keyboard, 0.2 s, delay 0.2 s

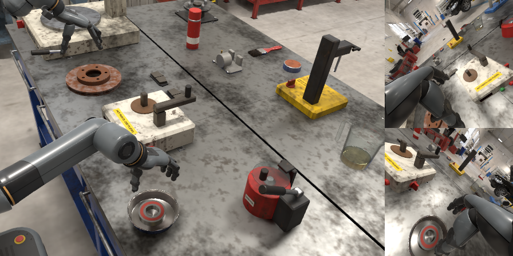R -55 726 672, 0 100 0, 76 0 65, 85, tips 17 -4 124, 28 97 125, 6 98 125, -17 98 121. L -317 564 1076, 0 100 0, -85 0 -53, 96, tips 17 13 122, 29 -106 123, 6 -107 125, -18 -107 121. Camera 891, 5 63 78, 100 -8 0

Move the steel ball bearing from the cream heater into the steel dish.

esc
